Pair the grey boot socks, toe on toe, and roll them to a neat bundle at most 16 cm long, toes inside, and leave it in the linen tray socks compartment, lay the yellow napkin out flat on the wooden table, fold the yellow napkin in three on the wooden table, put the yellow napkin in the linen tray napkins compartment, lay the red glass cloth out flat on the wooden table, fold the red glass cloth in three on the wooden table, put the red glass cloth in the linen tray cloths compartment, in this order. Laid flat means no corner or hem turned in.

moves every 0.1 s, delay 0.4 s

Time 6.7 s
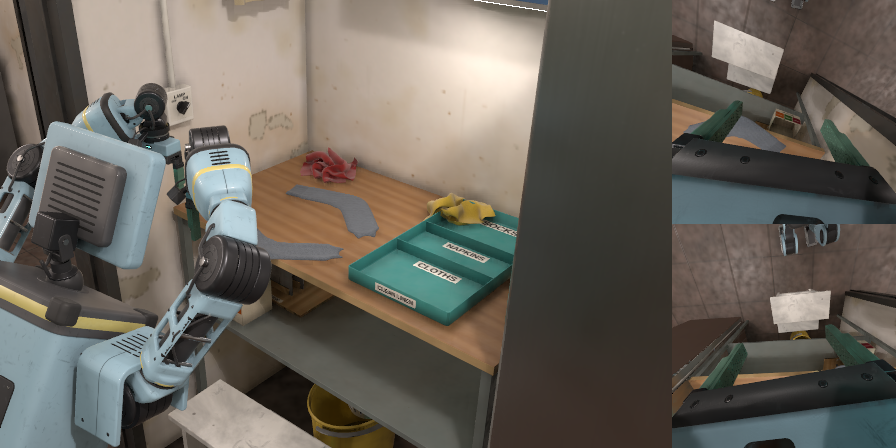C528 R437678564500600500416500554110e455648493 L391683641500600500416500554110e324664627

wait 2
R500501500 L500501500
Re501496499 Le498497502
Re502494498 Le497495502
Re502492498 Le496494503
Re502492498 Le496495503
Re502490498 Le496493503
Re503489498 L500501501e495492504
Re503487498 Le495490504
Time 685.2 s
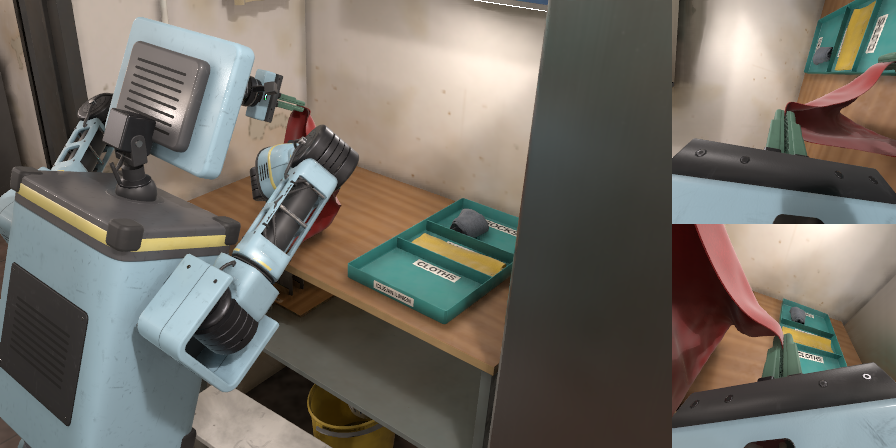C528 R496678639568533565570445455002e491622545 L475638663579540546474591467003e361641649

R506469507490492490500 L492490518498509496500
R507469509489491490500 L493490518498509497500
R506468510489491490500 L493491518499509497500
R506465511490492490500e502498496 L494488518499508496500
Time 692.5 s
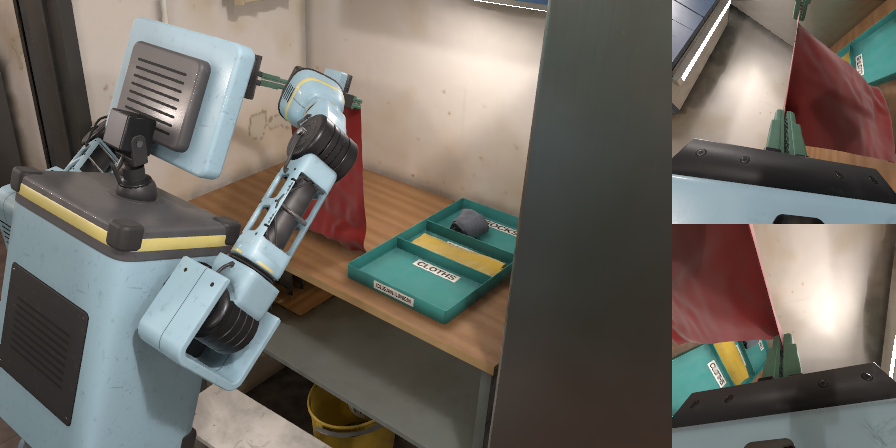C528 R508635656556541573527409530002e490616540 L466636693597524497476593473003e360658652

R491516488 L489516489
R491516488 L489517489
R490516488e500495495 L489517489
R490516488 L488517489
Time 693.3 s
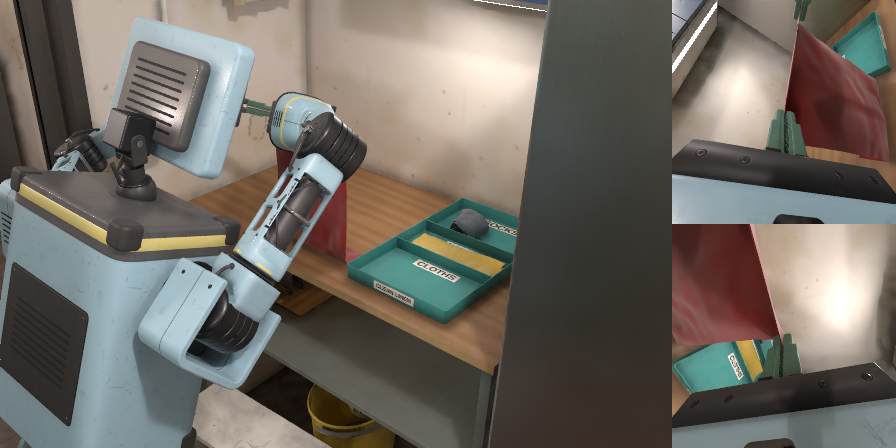C528 R499649645555541573527409530002e494613534 L457650682597524497476593473003e342667652

R490518488 L488518489
R489517488 L488516490
R490516488 L488516490
R491515489 L489515490
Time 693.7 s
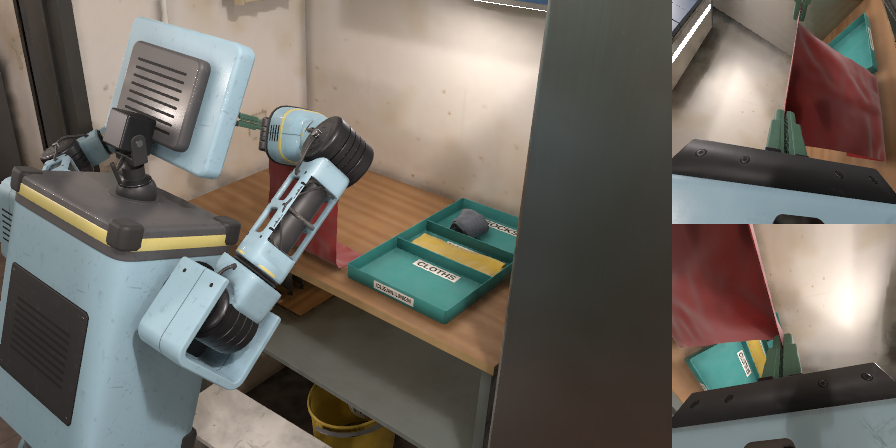C528 R495656640555541572527409531002e496614533 L452657677597524497476593473003e333670650

R493514491 L491514491
R494511493 L493511494
R496507495 L495508497
R498504497 L497504498
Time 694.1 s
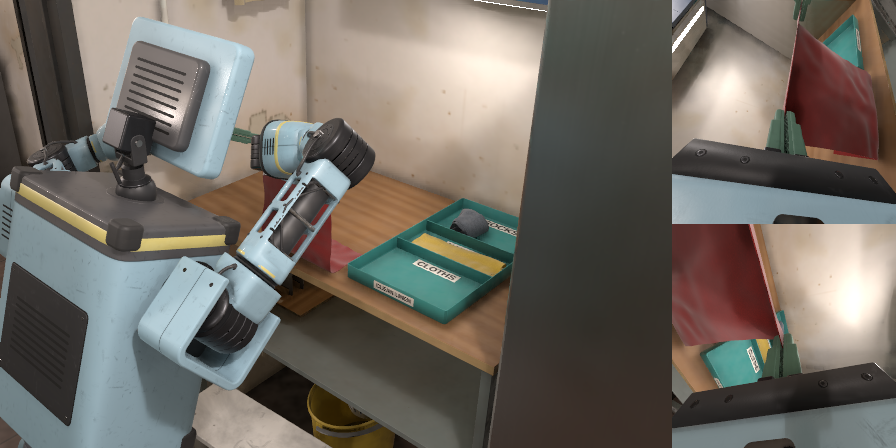C528 R490664635555541572527409531002e497615533 L448665672597524497476593473003e326672647

hold
hold
R500499500
hold
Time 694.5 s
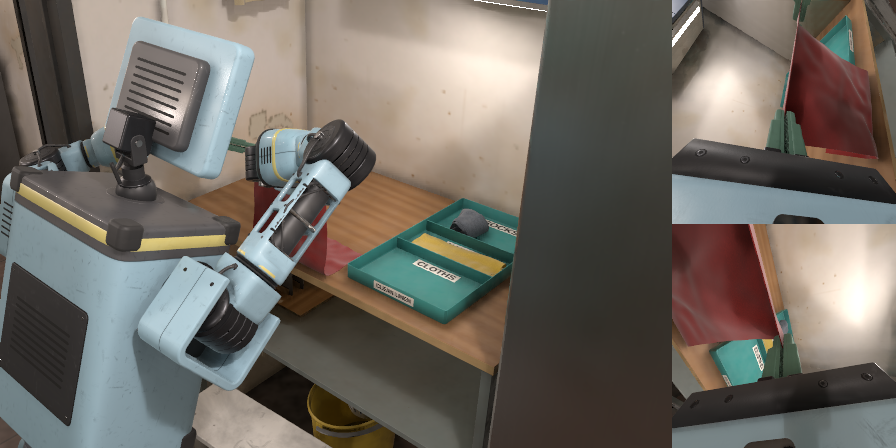C528 R488668633555541572527409531002e498616534 L445669669597524497476593473003e321673645

hold
hold
hold
hold
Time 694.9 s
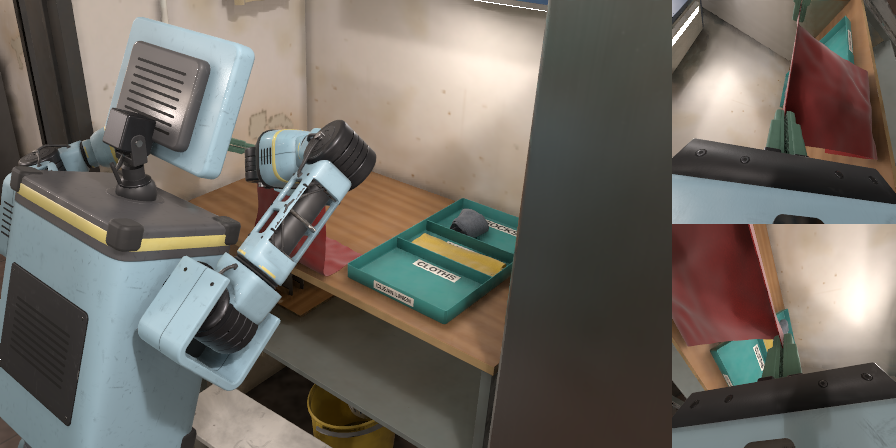C528 R488668632556541572527409531002e498616534 L445669669597524497476593473003e321673645

hold
hold
hold
hold
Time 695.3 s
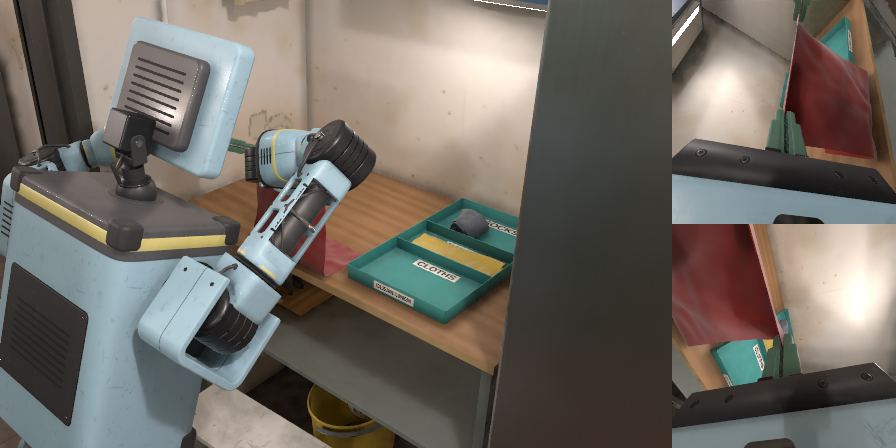C528 R488668632556541572527409531002e498616534 L445669669597524497476593473003e321673645

R501500501 L502500504
R502501502 L505501508
R504503504 L508503511
R506504506 L510505512
R509507509 L511507514
R511510511 L512510515
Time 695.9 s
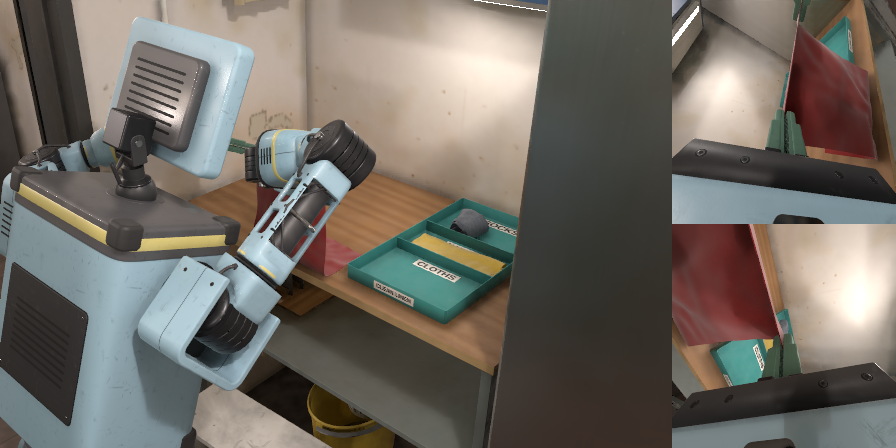C528 R488668632556541572527409531002e498616534 L445669669597524497476593473003e322673645

R512512512 L511513515
R512513512e500509508 L510514514
R511514512 L509514513
R511515511 L509515513e512505503
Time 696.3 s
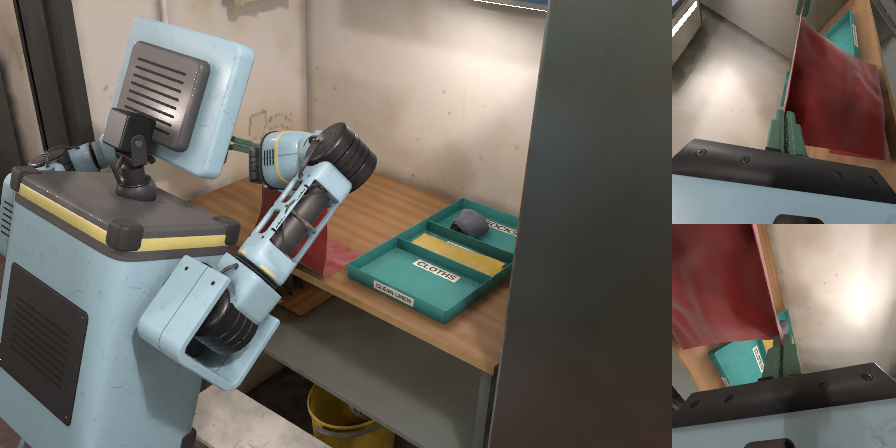C528 R490670635556541572528409531002e498618535 L450671674597524496476593473003e327675647

R511516511 L509517513
R510516511 L510517513
R510516510 L509516513
R510517510 L509517512
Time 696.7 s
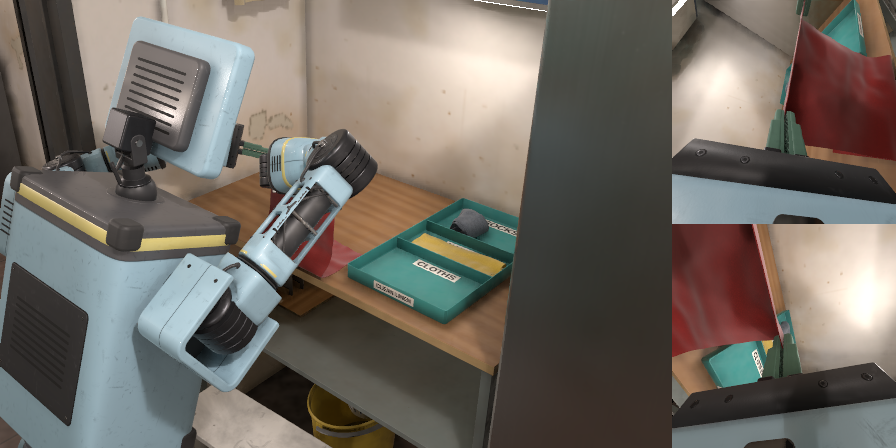C528 R494675640556541572527409531002e499623539 L454676679597524496476593473003e333679648

R510516511 L508517512
R511516511 L508517513
R511516510e499512508 L508516512
R511516510 L509517512
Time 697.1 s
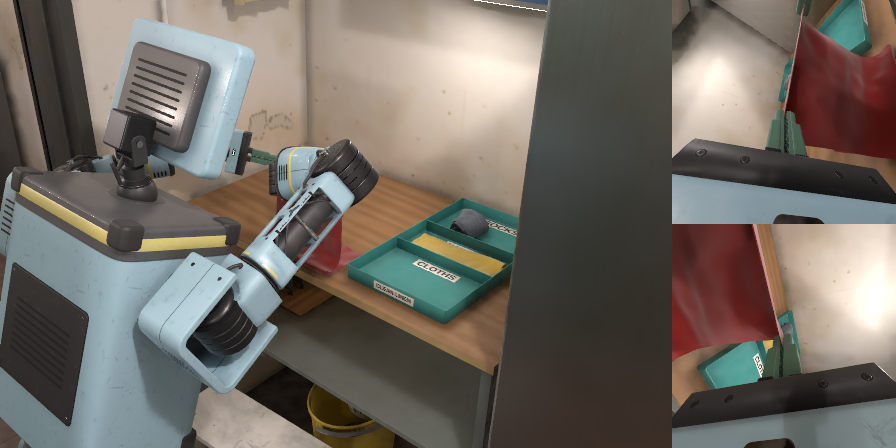C528 R499683645556541572527409531002e500629542 L459684684597524496476593473003e339682649

R510517510 L508518512
R510517510 L508517511
R509518509 L508518511
R509518509 L507519511
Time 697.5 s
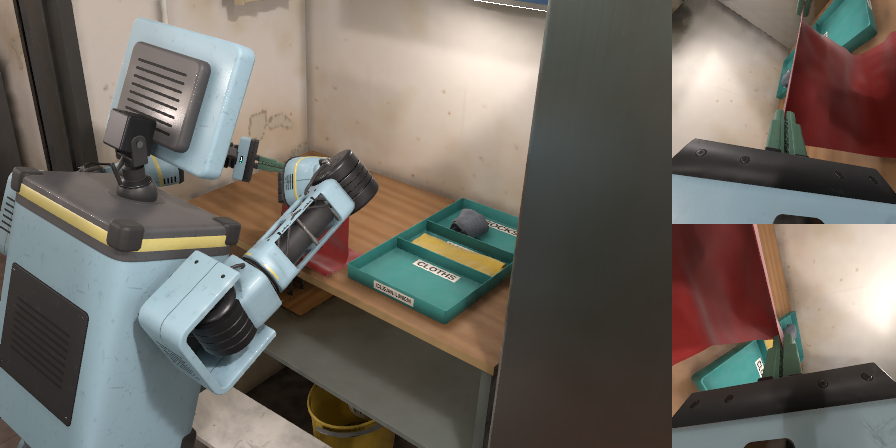C528 R503690650556541572528409531002e500635546 L463691689597524496476593473003e345687649

R508517508 L506518510
R507515507 L506516508
R506511505 L504512507
R504508503 L503509505
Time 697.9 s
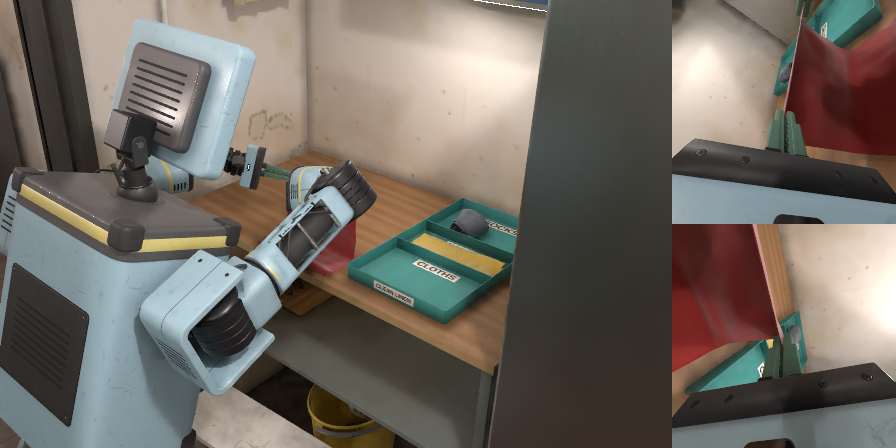C528 R507698654556541572528409531002e499641549 L467698693597524496476593473003e352691649

R502504501 L501505503
hold
R501500500 L499500502
hold
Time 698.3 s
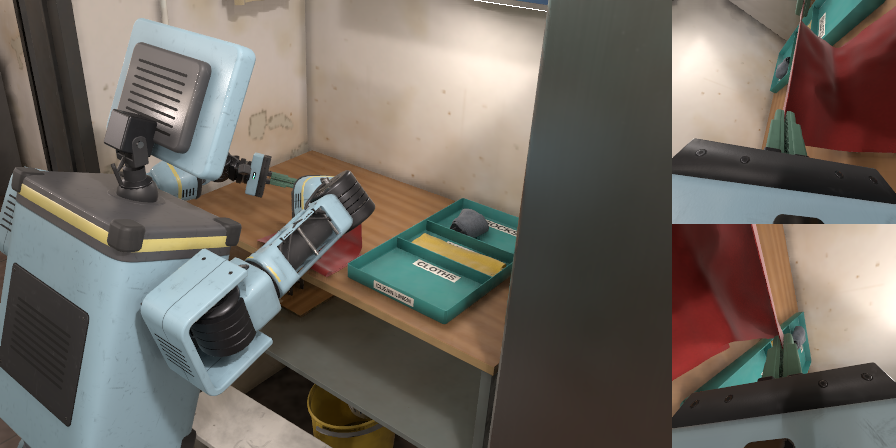C528 R510704657556541572528409531002e499647551 L469705696597524496476593473003e357694648

hold
hold
hold
hold
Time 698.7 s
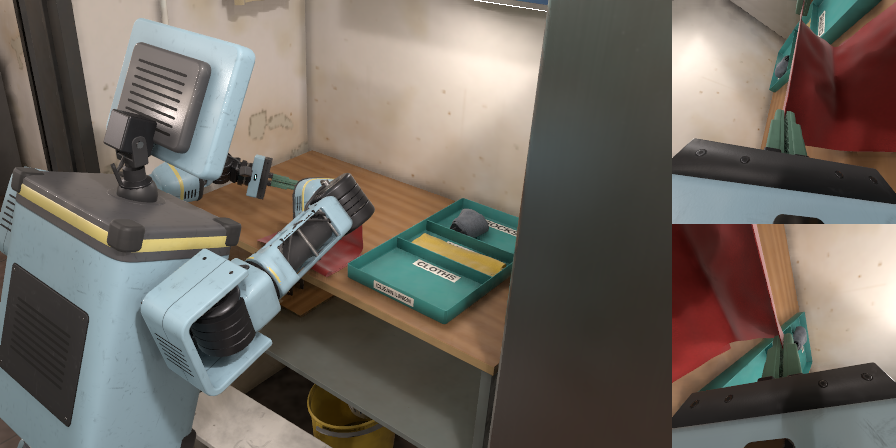C528 R510705658555541572528409531002e499648552 L470707697597524496476593473003e358694648

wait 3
R501503499 L498503501
R500506498 L497506500
R497508495e499500500 L495509497498500502500
R494508491499500500500 L492508494497500503500
R490508488498500501500 L489507490496499504500
R489510485497500502500 L487510487495499505500
R489508486497500502500 L486509488494499505500
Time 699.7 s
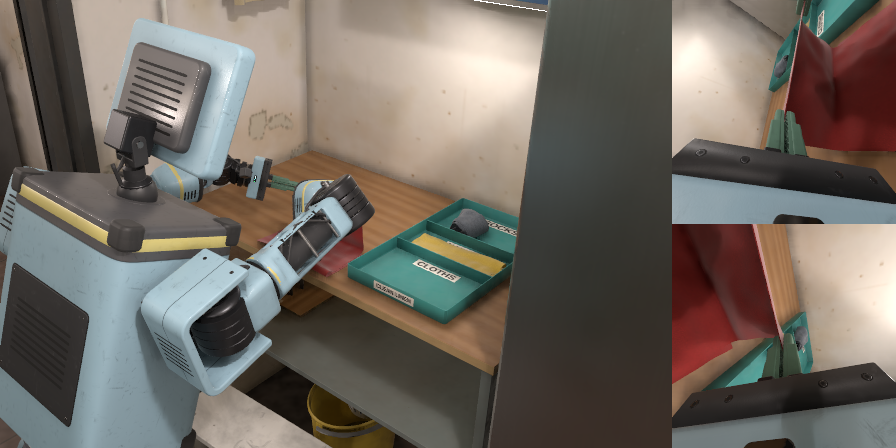C528 R510707658555541572527409531002e499649552 L469708696597524496476593473003e358695647

R489510487497500503500 L487512488494498506500
R490513488497500503500 L488514489494498507500
R491515488496500503500 L489514490494498507500
R491516488496501503500 L489515490494498508500e488490503
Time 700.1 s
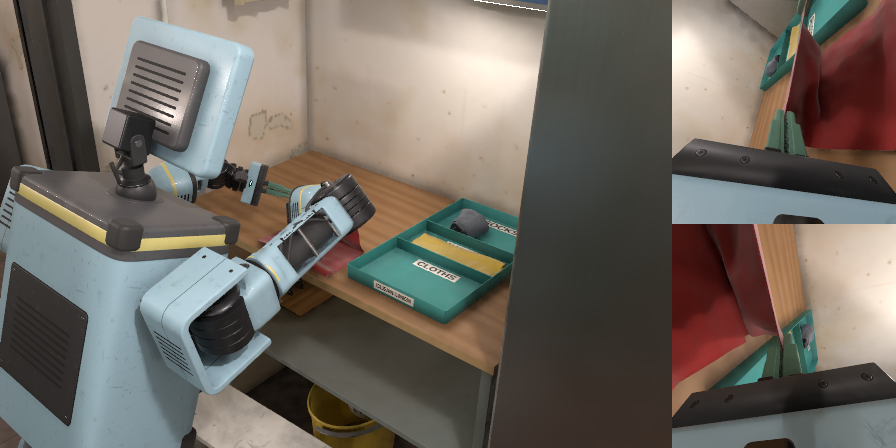C528 R506711653555544572529410533002e500648551 L466711692596529495471590467003e352694647

R491515489497500503500e500501501 L490515490494498508500
R492514490497500503500 L490514492494498507500
R493512492497500502500 L491513493495498506500
R495510494498500502500 L493511495496498505500
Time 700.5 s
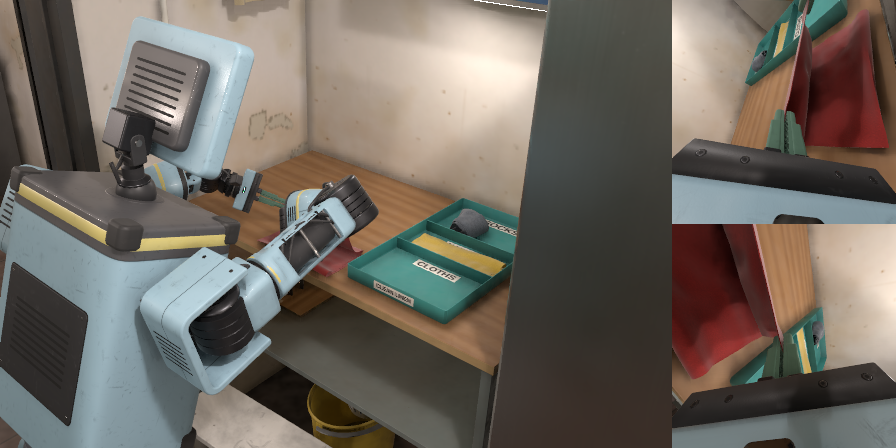C528 R501716648553549569532413537002e501649550 L461717686593537494464584459003e346693647

R497508495498500501500 L495508497498499504500
R499504497 L497504499
hold
hold
